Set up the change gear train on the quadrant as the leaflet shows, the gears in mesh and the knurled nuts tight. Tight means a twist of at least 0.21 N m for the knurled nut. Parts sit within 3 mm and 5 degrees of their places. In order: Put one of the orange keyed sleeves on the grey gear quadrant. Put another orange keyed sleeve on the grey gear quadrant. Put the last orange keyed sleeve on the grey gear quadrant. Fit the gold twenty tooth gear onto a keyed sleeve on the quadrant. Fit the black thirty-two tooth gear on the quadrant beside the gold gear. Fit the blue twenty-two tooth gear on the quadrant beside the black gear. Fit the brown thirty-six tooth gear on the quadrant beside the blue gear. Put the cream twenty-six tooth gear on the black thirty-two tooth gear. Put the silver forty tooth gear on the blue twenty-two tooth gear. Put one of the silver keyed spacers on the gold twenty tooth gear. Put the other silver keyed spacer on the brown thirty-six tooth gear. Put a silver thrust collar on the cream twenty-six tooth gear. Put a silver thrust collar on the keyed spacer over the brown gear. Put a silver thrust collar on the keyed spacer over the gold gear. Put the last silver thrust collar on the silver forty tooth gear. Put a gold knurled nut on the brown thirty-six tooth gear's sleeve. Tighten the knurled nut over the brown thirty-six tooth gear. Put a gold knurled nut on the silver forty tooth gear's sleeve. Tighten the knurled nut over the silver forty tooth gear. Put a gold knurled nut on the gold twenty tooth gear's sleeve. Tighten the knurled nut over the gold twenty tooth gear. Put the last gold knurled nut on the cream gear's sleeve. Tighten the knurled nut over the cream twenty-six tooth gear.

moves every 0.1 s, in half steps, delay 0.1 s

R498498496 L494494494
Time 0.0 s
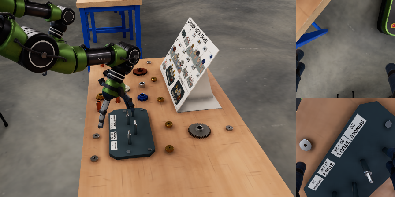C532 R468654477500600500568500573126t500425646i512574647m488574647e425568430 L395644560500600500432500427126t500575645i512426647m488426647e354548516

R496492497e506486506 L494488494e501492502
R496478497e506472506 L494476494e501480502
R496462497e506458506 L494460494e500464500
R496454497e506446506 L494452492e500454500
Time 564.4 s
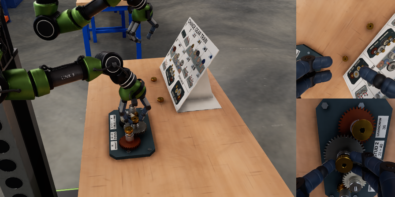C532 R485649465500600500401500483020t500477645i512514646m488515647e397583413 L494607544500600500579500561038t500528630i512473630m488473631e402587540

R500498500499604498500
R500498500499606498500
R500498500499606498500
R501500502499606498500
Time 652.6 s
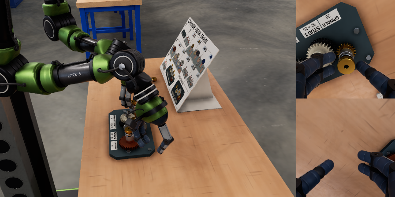C532 R501630408500600500421500561038t500472645i512527646m488527647e403586432 L482649492500600499535501594033t500526646i512476647m488476646e412588536

L498498501501478502500
hold
hold
hold
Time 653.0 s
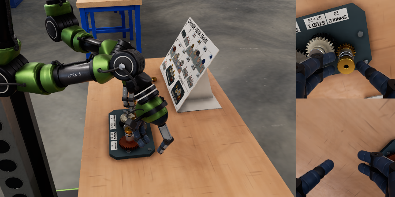C532 R501630408500600500421500561038t500472645i512527646m488527647e403586432 L482649492500600500520500598033t500526646i512476647m488476646e415587533

L498500501t500495500i500504500m500503500
Lt500494500i500505500m500504500
Lt500494500i500505500m500504500
Lt500499500i500505500m500504500
Li500505500m500504500
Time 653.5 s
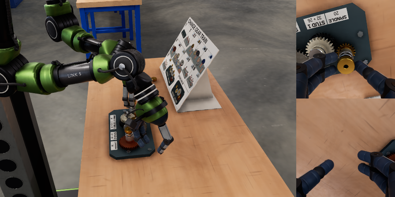C532 R501630408500600500421500561038t500472645i512527646m488527647e403586432 L482649492500600500520500598025t500522646i512480647m488479646e416587533

Li500505500m500504500
Li500505500m500504500
Li500500499m500504500
Lt500495499i500503499m500501500
Lt500490497i500506498m500504499
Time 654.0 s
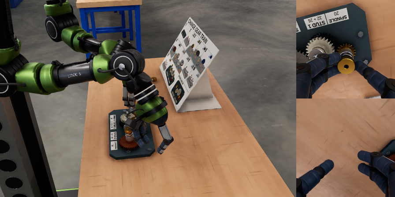C532 R501630408500600500421500561038t500472645i512527646m488527647e403586432 L482649492500600500520500598022t500523646i512484647m488484647e416587533

Lt500486495i500509497m500507497
Lt500490496i500507497m500506497
L498500501500506500500
L498498501500532500500t500491497
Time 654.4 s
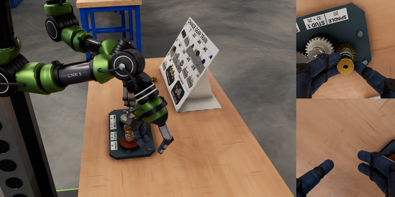C532 R501630408500600500421500561038t500472645i512527646m488527647e403586432 L482649492499600500520500598019t500520645i512484646m488483646e416587533

L498498501500564500500i500507498
L498498501500588500500
L498498501499602498500
L498498501499606498500
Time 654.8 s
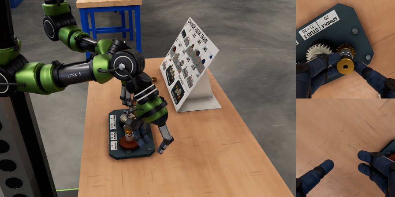C532 R501630408500600500421500561038t500472645i512527646m488527647e403586432 L483649492499600500551501586019t500520645i512484646m488484646e412588536

L497500499499608498500
L497500499499606498500
L496498500499606498500t500490497i500508497m500507498
L496498500499606498500t500488496i500509497m500508498
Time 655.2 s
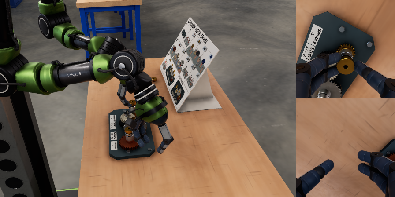C532 R501630408500600500421500561038t500472645i512527646m488527647e403586432 L483649492499600500590501544019t500520645i512484646m488484646e405588542

L495498498499608498500t500487495i500510496m500509497
L495498498499608498500
L496498497498602496500i500509497m500508497
L497498499498574496500
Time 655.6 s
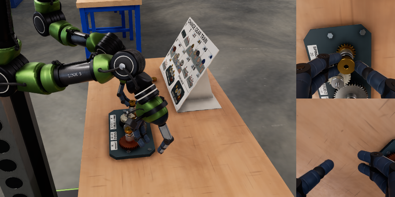C532 R501630408500600500421500561038t500472645i512527646m488527647e403586432 L483649492499600501599502486019t500521645i512485646m488485646e399587547

hold
hold
hold
L496498497498502501500
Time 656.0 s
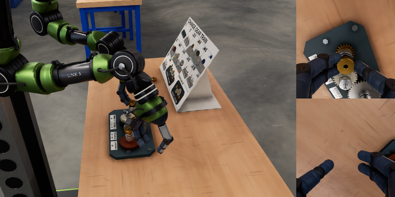C532 R501630408500600500421500561038t500472645i512527646m488527647e403586432 L483649492500600501593500462019t500521645i512485646m488484646e396586549

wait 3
Lt500490497i500507498m500506498
Lt500497499i500503499m500502499
Lt500501500i500499500m500499500
Lt500502500i500498500m500498500
Lt500503500i500497500m500497500
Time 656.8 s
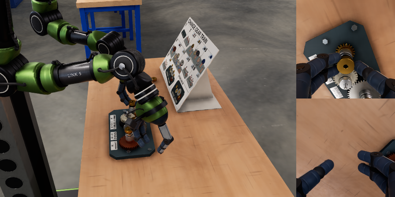C532 R501630408500600500421500561038t500472645i512527646m488527647e403586432 L483649492500600500592500461021t500521645i512484647m488483646e396586548

Lt500504500i500496500m500496500
hold
Lt500501500
L496500502500492500500i500496500m500497500
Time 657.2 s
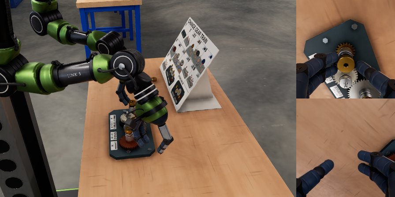C532 R501630408500600500421500561038t500472645i512527646m488527647e403586432 L482649491500600500592500461029t500525645i512480647m488479646e396586548

L496500502501460502500
L496500502501424502500m500497500
L498500501500394500500
L502498499501378497500
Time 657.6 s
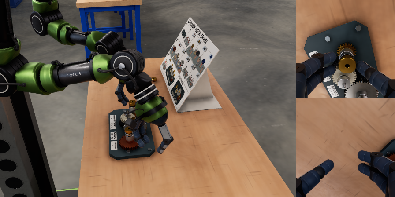C532 R501630408500600500421500561038t500472645i512527646m488527647e403586432 L482649492499600500597501477032t500525645i512476647m488477646e397586548

L504498498501372497500
L504498498501370497500
L502498499502370499500
L498498501502370499500
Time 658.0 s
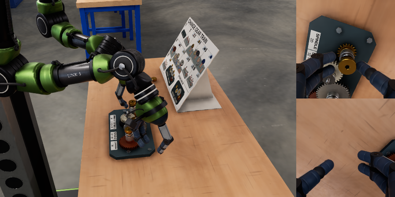C532 R501630408500600500421500561038t500472645i512527646m488527647e403586432 L482649492499600499591501542033t500525645i512476647m488476646e404587544

L498498501502370499500
L498498501503378501500
L498498501503410501500
hold
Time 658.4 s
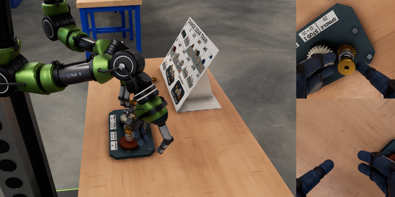C532 R501630408500600500421500561038t500472645i512527646m488527647e403586432 L482649492500600499542501591033t500525645i512476647m488475646e412588536

L498498501501478502500
hold
hold
hold
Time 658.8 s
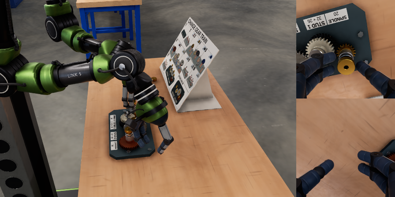C532 R501630408500600500421500561038t500472645i512527646m488527647e403586432 L482649492500600500520500598033t500525645i512476647m488475646e415587533

Lt500497500i500505500m500503500
Lt500496500m500504500
Lt500496500i500505500
Lt500499501i500505500m500504501
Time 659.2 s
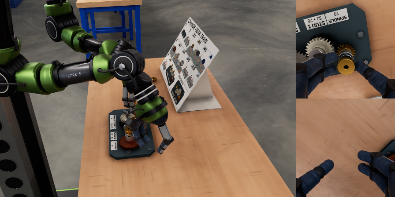C532 R501630408500600500421500561038t500472645i512527646m488527647e403586432 L482649492499600500520500598027t500523645i512480647m488478646e416587533

Lt500501500i500505500m500504500
Li500505500m500505500
Li500506500m500505500
Li500501500m500505500
